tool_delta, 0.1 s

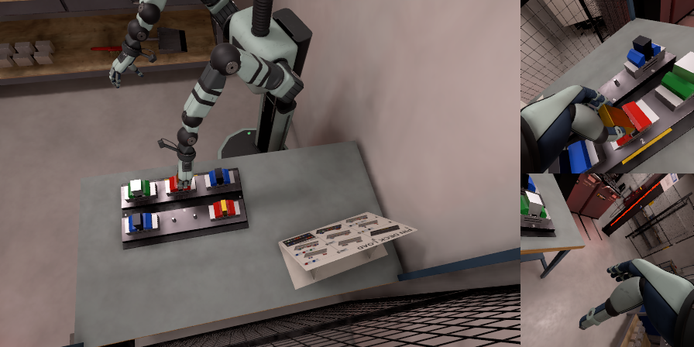R -426 950 808, 0 100 0, -83 0 -56, 81, tips 13 -10 103, 18 89 104, 3 90 105, -11 90 102. L -222 1096 471, -30 95 11, -20 -17 96, 38, tips 12 -13 105, 18 -64 105, 3 -65 106, -10 -57 102. Base. Camera 2129, 7 91 41, 100 -8 0

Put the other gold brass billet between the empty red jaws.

R500500500500500500500 L500498507500492500485t503475494i500514497m500510497r500500500 B500500500
